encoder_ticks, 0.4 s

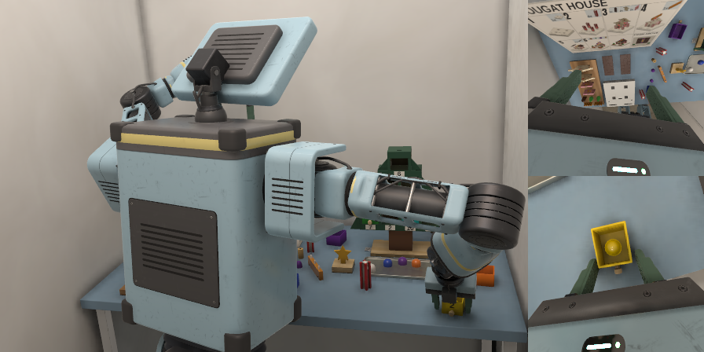R joints 88 90 -123 122 -139 33 -134, 329 -434 24, 46 8 -88, 18 -98 0, 62. L joints 120 44 -88 81 -76 110 -139, 480 296 415, 0 0 -100, 0 -100 0, 110. Torso joints 519. Base. Camera -937 -794 765, 78 55 -28, 55 -83 -8
3054,3077,654,3432,470,2426,526,62,3412,2546,1047,2975,1187,3297,462,110,519,0,0,2048

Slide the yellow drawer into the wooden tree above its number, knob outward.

3054,3077,654,3431,470,2426,527,58,3412,2546,1047,2975,1187,3297,462,110,519,0,0,2048
